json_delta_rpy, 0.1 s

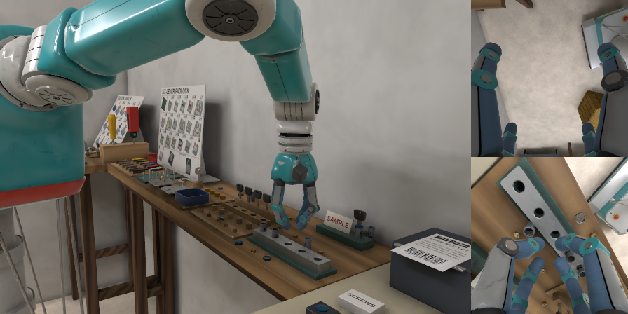R 336 -511 58, -1 0 -100, 14 99 0, 21, tips 0 -17 123, 18 0 123, 0 17 123, -18 0 123. L 269 503 237, 0 0 -100, 42 -91 0, 126, tips 0 73 123, 73 0 123, 0 -73 123, -73 0 123. Base. Camera -240 -864 294, 75 64 -18, 65 -76 0

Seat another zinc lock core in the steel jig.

{"right": {"position": {"x": -0.7, "y": -7.3, "z": 1.5}, "rotation": {"roll": -0.1, "pitch": 0.0, "yaw": -0.3}}}
